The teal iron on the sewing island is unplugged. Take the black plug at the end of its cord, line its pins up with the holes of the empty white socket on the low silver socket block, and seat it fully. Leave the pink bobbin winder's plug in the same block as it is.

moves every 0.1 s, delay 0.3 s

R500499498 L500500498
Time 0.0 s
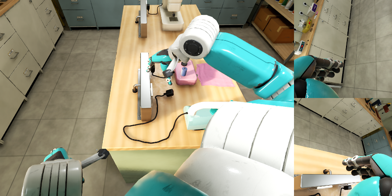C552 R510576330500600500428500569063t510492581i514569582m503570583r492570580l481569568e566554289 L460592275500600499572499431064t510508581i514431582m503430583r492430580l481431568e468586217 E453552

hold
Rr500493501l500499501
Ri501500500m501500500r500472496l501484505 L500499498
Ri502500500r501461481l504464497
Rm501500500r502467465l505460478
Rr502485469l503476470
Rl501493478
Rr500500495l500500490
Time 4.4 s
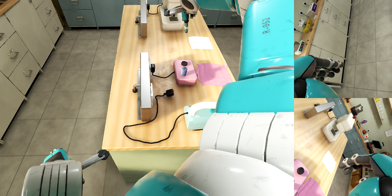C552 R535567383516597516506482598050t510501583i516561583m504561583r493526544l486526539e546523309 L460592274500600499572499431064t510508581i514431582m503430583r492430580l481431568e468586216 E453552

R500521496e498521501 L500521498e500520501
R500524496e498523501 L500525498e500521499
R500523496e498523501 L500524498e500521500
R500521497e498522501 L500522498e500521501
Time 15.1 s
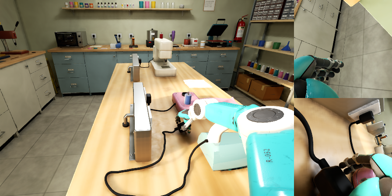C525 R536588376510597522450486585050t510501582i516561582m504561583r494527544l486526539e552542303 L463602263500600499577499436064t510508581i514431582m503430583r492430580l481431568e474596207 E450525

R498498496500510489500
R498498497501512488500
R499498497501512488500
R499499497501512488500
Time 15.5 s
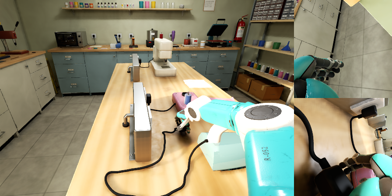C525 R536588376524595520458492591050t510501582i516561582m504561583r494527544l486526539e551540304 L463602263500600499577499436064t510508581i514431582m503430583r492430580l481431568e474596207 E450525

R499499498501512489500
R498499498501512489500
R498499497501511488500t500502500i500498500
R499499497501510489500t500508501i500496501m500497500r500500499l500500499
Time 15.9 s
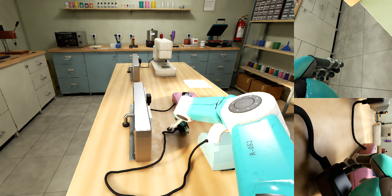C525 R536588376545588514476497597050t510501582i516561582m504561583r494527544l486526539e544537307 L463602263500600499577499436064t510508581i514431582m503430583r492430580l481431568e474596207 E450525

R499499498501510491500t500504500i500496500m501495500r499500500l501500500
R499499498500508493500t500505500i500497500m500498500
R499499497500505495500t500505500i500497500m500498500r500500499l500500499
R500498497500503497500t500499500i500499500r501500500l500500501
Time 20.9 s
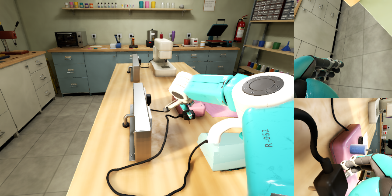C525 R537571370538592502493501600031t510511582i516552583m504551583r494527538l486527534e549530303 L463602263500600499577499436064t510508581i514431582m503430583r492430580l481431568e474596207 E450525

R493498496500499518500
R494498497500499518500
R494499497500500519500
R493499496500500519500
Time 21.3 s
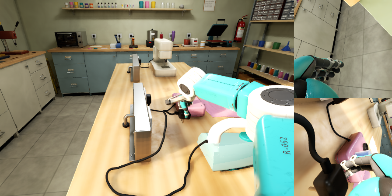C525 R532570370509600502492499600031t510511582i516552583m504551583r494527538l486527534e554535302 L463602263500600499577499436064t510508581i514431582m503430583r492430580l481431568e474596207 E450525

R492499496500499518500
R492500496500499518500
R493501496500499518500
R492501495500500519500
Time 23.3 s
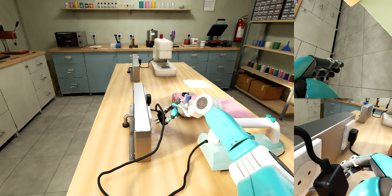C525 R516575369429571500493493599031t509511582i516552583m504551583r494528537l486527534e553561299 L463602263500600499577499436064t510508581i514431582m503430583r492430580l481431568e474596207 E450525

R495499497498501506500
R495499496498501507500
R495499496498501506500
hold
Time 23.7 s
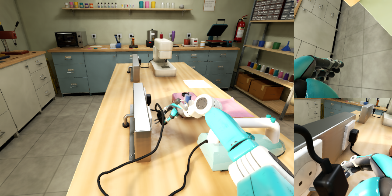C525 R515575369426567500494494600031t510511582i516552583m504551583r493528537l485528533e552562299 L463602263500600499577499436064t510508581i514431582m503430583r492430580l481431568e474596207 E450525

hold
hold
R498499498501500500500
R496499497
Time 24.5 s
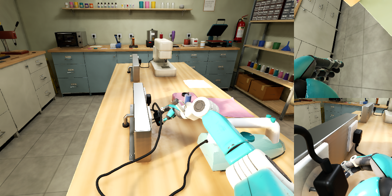C525 R512575368423564500495494600031t510511582i516552583m504551583r493528537l485528533e552564299 L463602263500600499577500436064t510508581i514431582m503430583r492430580l481431568e474596207 E450525

R499504497500500498500
R499503498
R499502498500500499500
hold
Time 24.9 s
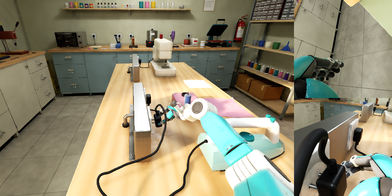C525 R512577368425566500495494600031t510511582i515551583m504551583r493528537l485528533e551564299 L462602263500600499577499436064t510508581i514431582m503430583r492430580l481431568e474596207 E450525

hold
Rt504530489i498484496m500485495
R498500497t506541477i498477492m499479491
R496500497t507543473i498475491m499477489
R494499497t507544471i498473490m500475488
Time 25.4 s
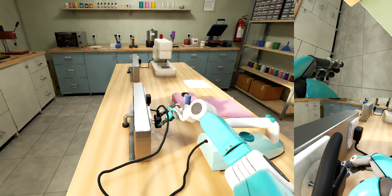C525 R512578369425567500495494600030t510511582i515551583m504551583r493528537l485528533e551564299 L462602263500600499577499436064t510508581i514431582m503430583r492430580l481431568e474596207 E450525

R493499497
R492500497
R492500497
R492500497
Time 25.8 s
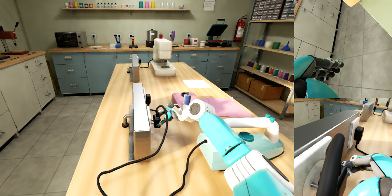C525 R510577368425566500495494600030t509511582i515550583m504550583r493528537l485528533e550564299 L462602263500600499577500436064t510508581i514431582m503430583r492430580l481431568e473596207 E450525

R491500496
R490500496
R489500496
R488500496
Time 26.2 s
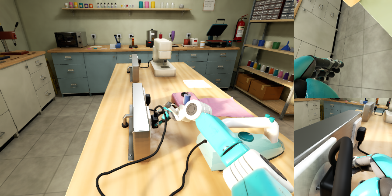C525 R508578368425567500495494600029t507511581i514550583m503550583r493528537l485528533e549564299 L462602263500600499577500436064t510508581i514431582m503430583r492430580l481431568e473596207 E450525

R487500496
R486500496
R486501496
R487501496
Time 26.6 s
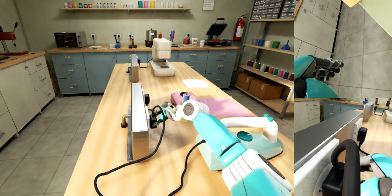C525 R506577368426567500495494600029t505511581i514550583m502551583r493528537l485528533e548564299 L461602262500600500577500436064t510508581i514431582m503430583r492430580l481431568e471596206 E450525

R487501496t512544474
R487501496
R486501496
R486501495
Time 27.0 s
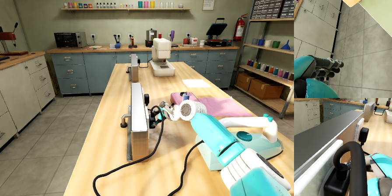C525 R504577368426567501496494600029t504510580i513550582m502550583r493528537l485528533e547564299 L460602262500600500577500436064t510508581i514431582m503430583r492430580l481431568e471596206 E450525

R497499498500500500500
R497501498500499500500
R496501497
hold
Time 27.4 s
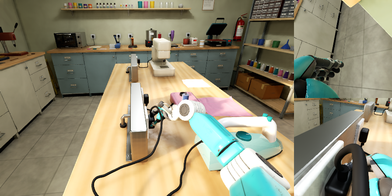C525 R504577368426567501496495600029t504510581i513549582m502550583r493528537l485528533e547564299 L460602262500600500577500436064t510508581i514431582m503430583r492430580l481431568e470596206 E450525

R494500497
R494500497
R495501496
R497501496501499501500
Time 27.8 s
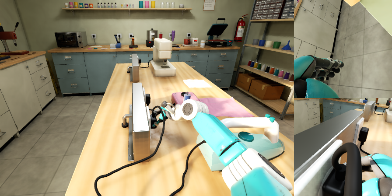C525 R506577368426567500496495600029t505510581i514549582m502549583r493528537l485528533e549564299 L461602262500600500577500436064t510508581i514431582m503430583r492430580l481431568e472596206 E450525

R500501497
R502500497
R504500497
hold
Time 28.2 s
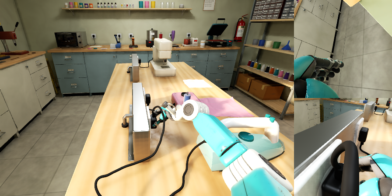C525 R507577368425567500495494600029t507510581i514549583m503549583r493528537l485528533e550564299 L462602262500600499577499436064t510508581i514431582m503430583r492430580l481431568e473596206 E450525

hold
R504499497
R505499497
Rt506545473
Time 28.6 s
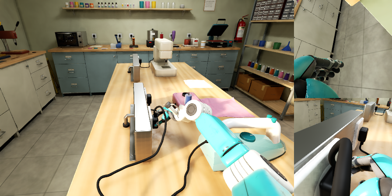C525 R509578368425567500495494600030t508510581i515550583m504550583r493528537l485528533e551564299 L463602263500600499577499436064t510508581i514431582m503430583r492430580l481431568e474596206 E450525

hold
R504499498
hold
hold
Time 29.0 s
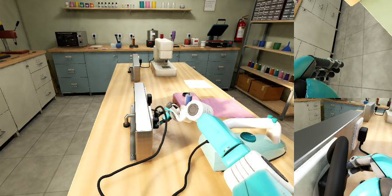C525 R510578368425566500495494600030t509510581i515550583m504550583r493528537l485528533e552564299 L463602263500600499577499436064t510508581i514431582m503430583r492430580l481431568e475596207 E450525

R501499498500500500500
hold
hold
hold
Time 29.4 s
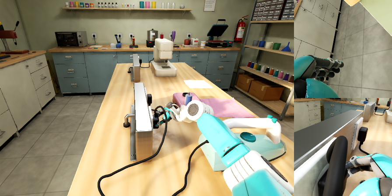C525 R509578368425566500495494600030t508510581i515550583m504549583r493528537l485528533e551564299 L464602263500600499577500436064t510508581i514431582m503430583r492430580l481431568e475596207 E450525

R500499498500500500500
hold
hold
hold
R500499498500500500500
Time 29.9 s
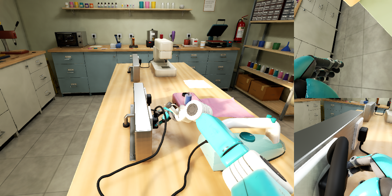C525 R508578368425566500495494600030t508510581i515550583m504549583r493528537l485528533e551564299 L463602263500600499577500436064t510508581i514431582m503430583r492430580l481431568e475596207 E450525

Rt506545473i498475490
hold
hold
hold
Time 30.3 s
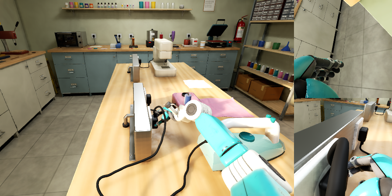C525 R508578369425566500495495600030t507510581i515550583m503549583r493528537l485528533e550564300 L463602263500600499577499436064t510508581i514431582m503430583r492430580l481431568e474596207 E450525

Rt501530490i499485496m500486495
Rt500503500i500499500m500498500
Rt500498500i500502500m500502500
Rt500497499i500504500m500504500
Rt500492499i500509500m500509499r500500501l500500501
Rt502491500i500509500m500509500r500499503l501498502
Rt502496501i501504500m500504500r500499502l501498504
Rt502501501r500499504l500499502
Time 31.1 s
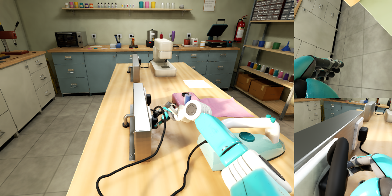C525 R508578368425566500495495600037t507506581i515553583m504553583r493528537l485528533e550564299 L463602263500600499577499436064t510508581i514431582m503430583r492430580l481431568e474596207 E450525

R503497497t501499501i500503500m501504500
R509494498501500499500i500504500l500500501
R514489498r500500501
R517483498r500500501
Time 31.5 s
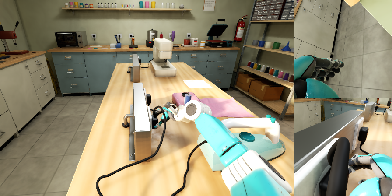C525 R508578368425566500495494600048t509501582i516559583m504559583r493527541l486526537e550564299 L463602263500600499577499436064t510508581i514431582m503430583r492430580l481431568e474596207 E450525

R519478497r500500501l500500501
R523472497r500500501
R525468496
R525468495500500499500l501500501
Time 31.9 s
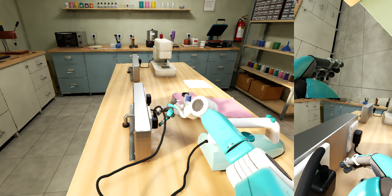C525 R515571368425566500495494600055t510498582i515563583m505563583r493527543l485526538e553561299 L463602263500600499577499436064t510508581i514431582m503430583r492430580l481431568e474596207 E450525

R521472495
R516478496
R510486496
R505493497
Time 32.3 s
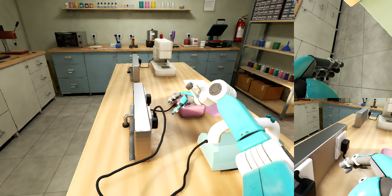C525 R525559368426567500495494600055t510498582i516563583m505563583r493527543l486526539e556555300 L463602263500600499577499436064t510508581i514431582m503430583r492430580l481431568e474596207 E450525

hold
hold
hold
hold
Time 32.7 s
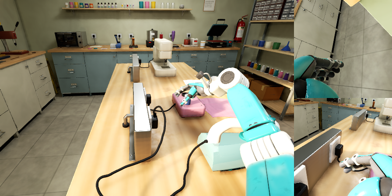C525 R528555368426567500495494600055t510498582i516563583m505563583r493527543l486526539e556553300 L463602263500600499577499436064t510508581i514431582m503430583r492430580l481431568e474596207 E450525

hold
R499500497
hold
hold
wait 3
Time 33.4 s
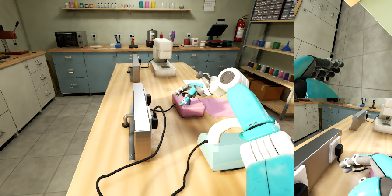C525 R528555368426567500495494600055t510498582i516563583m505563583r493527543l486526539e556553300 L463602263500600499577499436064t510508581i514431582m503430583r492430580l481431568e474596207 E450525

hold
hold
hold
hold
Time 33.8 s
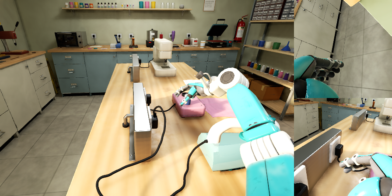C525 R528555368426567500495494600055t510498582i516563583m505563583r493527543l486526539e556553300 L463602263500600499577499436064t510508581i514431582m503430583r492430580l481431568e474596207 E450525

hold
hold
hold
hold
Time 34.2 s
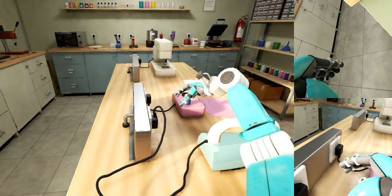C525 R528555368426567500495494600055t510498582i516563583m505563583r493527543l486526539e556553300 L463602263500600499577499436064t510508581i514431582m503430583r492430580l481431568e474596207 E450525

done
